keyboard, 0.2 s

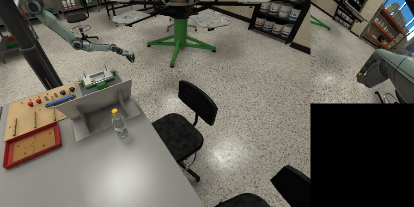R -327 1005 1706, 22 97 4, 96 -23 14, 0, tips 20 43 149, 22 64 151, 8 54 75, -13 52 68. Base. Camera 1747, -5 71 71, 100 7 0

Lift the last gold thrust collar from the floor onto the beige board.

> r18
